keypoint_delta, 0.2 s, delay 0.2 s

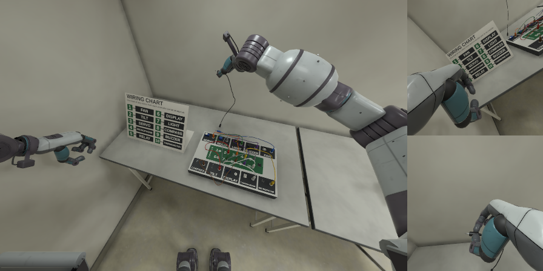R 86 330 672, -55 76 36, 55 -1 84, 0, tips 24 42 134, 28 68 136, 9 56 78. L -507 511 303, 0 100 0, -33 0 -94, 6, tips 24 -39 133, 27 -77 135, 9 -54 93. Base. Head 0 51. Camera 742, 0 78 63, 100 0 0

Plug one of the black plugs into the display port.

R518548492482499446473500459t501511495i501489493m500500500 L499500500499501496502501505t500501500i500499501m500500500 B500500500 E500499
